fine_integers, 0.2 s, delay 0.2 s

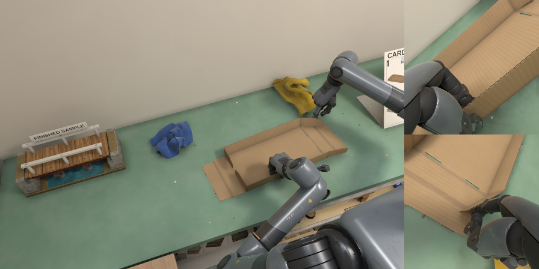R 612 -289 47, -4 -37 -93, 8 92 -37, 0, tips 35 77 94, 30 110 120, 6 41 65, -13 37 60. L 443 25 22, 5 0 -100, -100 5 -5, 0, tips 17 -38 123, 24 -51 125, 6 -50 123, -13 -49 121. Camera -50 464 1027, 60 -19 -77, -38 -92 -7
61223,-28862,4743,-1416,-30567,5889,0,3495,7745,9449,2954,11008,12022,560,4053,6479,-1298,3725,5963,44324,2494,2214,-21378,22542,-497,0,1714,-3830,12299,2377,-5052,12489,560,-5048,12286,-1271,-4875,12134

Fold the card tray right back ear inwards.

58723,-26897,5349,-1399,-30532,5868,0,3559,7813,9387,2954,11004,12124,560,4055,6468,-1269,3730,5952,44346,2515,2221,-21402,22518,-494,0,2295,-7484,10279,2175,-2638,11189,560,-4457,11988,-1175,-4127,11757
